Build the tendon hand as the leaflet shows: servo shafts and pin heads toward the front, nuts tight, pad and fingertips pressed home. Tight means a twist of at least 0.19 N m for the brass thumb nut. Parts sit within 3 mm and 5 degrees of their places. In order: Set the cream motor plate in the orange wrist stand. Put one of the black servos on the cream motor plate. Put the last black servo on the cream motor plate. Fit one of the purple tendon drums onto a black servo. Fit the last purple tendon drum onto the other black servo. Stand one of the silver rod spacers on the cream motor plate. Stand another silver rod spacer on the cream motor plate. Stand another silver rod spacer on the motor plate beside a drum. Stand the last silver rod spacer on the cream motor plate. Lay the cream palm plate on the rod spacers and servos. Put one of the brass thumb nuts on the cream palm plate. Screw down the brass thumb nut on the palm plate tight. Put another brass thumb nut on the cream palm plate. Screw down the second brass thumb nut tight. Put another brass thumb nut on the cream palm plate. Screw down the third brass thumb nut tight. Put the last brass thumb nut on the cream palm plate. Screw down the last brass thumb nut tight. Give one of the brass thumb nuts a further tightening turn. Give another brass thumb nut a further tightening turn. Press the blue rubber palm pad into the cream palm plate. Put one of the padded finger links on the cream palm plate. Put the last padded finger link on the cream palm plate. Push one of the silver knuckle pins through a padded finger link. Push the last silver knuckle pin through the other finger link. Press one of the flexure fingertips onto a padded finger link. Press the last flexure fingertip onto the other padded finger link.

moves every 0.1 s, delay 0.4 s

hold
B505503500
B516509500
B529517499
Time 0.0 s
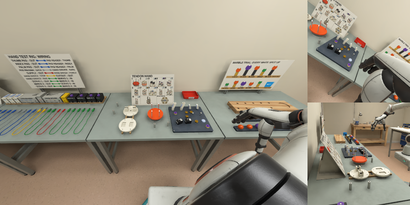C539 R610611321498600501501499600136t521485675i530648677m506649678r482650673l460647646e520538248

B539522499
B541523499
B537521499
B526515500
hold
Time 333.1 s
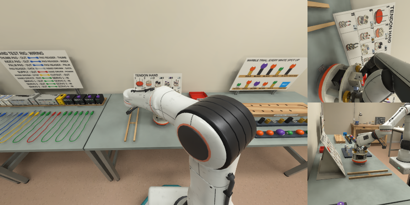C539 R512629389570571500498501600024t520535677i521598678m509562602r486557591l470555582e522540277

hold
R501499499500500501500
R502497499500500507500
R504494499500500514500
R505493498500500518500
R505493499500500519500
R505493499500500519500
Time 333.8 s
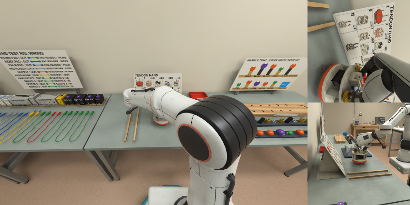C539 R512629389567574500498501600023t521535677i522597678m509561605r486557593l470555584e523540275

R505493499500500518500
R505493499500500518500
R505494499500500518500
R506494500500501518500
R506493500500501518500
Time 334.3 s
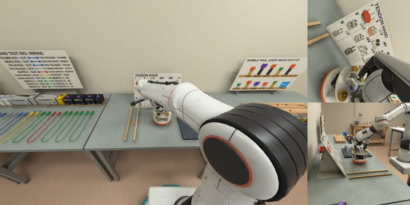C539 R513627388540592500498501600023t521535677i522597678m509561605r486557593l470555584e531537266

R506494500500500518500
R505495499500500517500
R504497499500500511500
R502498500
hold
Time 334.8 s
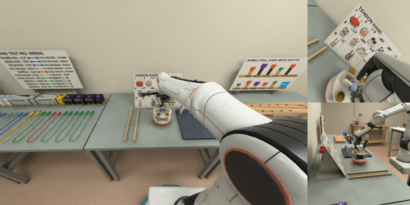C539 R514624389511599500498500600023t521535677i522597678m509561605r486557593l470555584e534537260

Rt501503500i500497500
Rt501505500i500495500
Ri500495500
Rt500504500i500495500
Rt500504500i500495500
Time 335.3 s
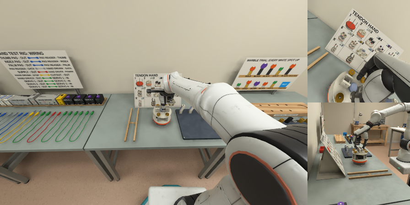C539 R514624389498600500498500600023t521535677i522597678m509561605r486557593l470555584e535537258

Rt500504500i500495500
Rt500504500i500494500
Rt500504500i501494500
Rt500504500i501494500
Rt500504500i501494500
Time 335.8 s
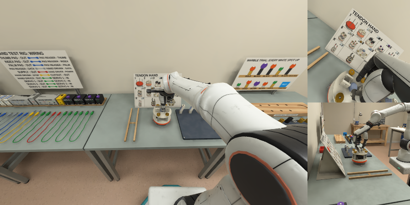C539 R514624389498600500498500600011t522543677i522589678m509561605r486557593l470555584e535537258

Rt499504500
Rt500504500
Rt500505500
Rt500502499i500497499
Rt500507497i501492497m500500497r500500497l501500498
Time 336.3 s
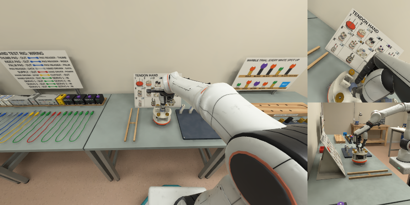C539 R514624389498600500498500600001t522549677i523581679m509561605r486557593l470555584e535537258

R500502499t500501500i499500500m500500501r499500500l501500500
R500505499i499503501l500500501
R500506499r500500502
R500505500
R501499500
